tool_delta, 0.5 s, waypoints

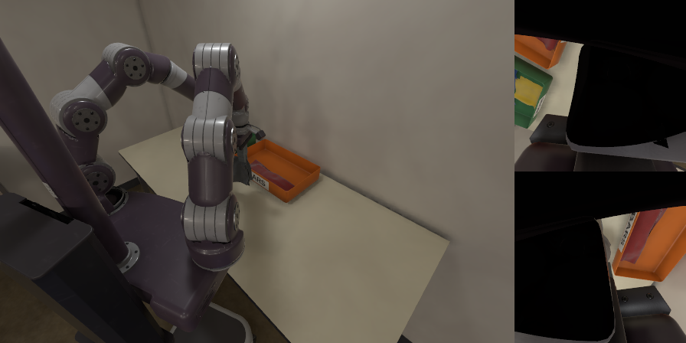R -69 540 766, 2 100 4, 39 -5 92, 3. L -169 539 807, 2 100 5, -39 5 -92, 4. Base. Camera 760, -2 62 78, 100 3 0

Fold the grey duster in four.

R500501500500500500503 L500499500500500500502 B586531342
